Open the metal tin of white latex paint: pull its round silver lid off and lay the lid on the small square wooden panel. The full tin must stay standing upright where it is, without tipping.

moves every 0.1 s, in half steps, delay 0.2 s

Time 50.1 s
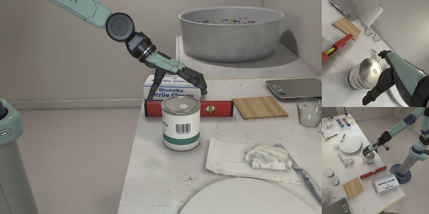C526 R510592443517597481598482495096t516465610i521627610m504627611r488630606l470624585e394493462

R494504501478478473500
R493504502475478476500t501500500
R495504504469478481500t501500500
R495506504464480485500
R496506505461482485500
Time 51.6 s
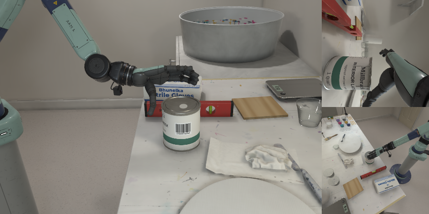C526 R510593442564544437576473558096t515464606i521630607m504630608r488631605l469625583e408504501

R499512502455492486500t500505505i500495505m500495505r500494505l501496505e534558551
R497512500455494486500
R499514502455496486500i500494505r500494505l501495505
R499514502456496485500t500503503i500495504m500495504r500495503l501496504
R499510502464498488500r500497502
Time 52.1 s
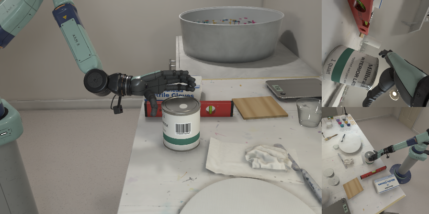C526 R510594442570515431571487569096t515468611i521625612m504626612r488625610l470621588e415516512

R499506502t500503502
R500502500491500496500t500501500i500497501
Rt500507503i500494502m500497501
Rt500501500i500499500m500499500
Rt500505503i500498501m500498501
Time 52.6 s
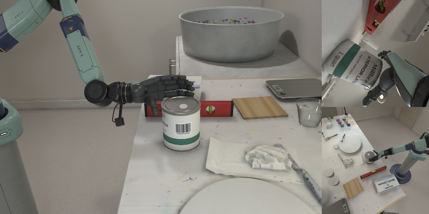C526 R510595443572499430570494571096t515472613i521619615m504622615r488622611l471618591e418524516

R501502496t500502501
R504502491503500500500t500499500i500501499m500501499r500501499l500501499
R509504484t500494497i500505497m500504498r500502499l500502498
R512506481504500498500t500493496i500506496m500504497r500502498
R509508484
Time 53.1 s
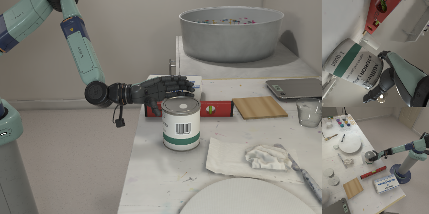C526 R511595441572500430570493571096t515474615i521620615m504621615r488623611l471619590e419524514

Ri500502499
hold
hold
Rt500502501r500498502l501498502
Rt500504503i500498501m500499501
Rt500501500i500499500m500501500
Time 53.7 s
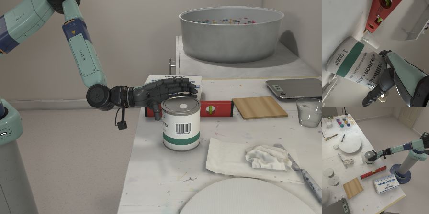C526 R512596439572500430570492571096t516470612i521624612m504624613r488624610l471619590e421526513

Rt500503501i500498501m500499500
Rt500502501i500498501
hold
hold
hold
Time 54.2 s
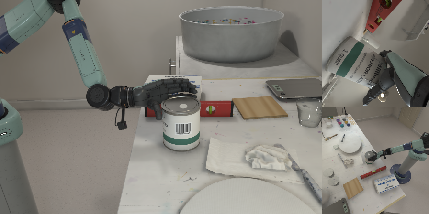C526 R512596439572500430570492571096t516474614i521621613m504623613r488623611l472618591e421526513

Rm500500501
Rt500498499i500502499m500502500
Rt500502501i500501500m501500500
Rt500498499i500500501m500498502
Rt500502501i499500500m500499500r500496503l500497503
Ri500496503m500497503
Rt500511506i500488508m500489508r500488508l500490508
Rr500488507l500490508
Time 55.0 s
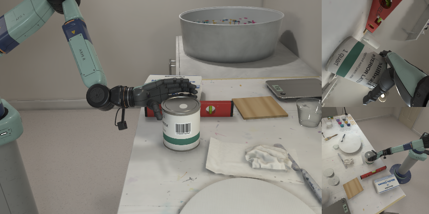C526 R512596439572500430570492571096t515474615i521622614m504622615r488621613l472617592e421526513

Rt500508505i500488508m500488508r500488506l500489508
Rt500504502i500500499m500487504r500488503l501490507
Rt500503502m500488502l500496503
Rt500504502m500495501l500498501
Rt500509503i499502499m500496500l500498501
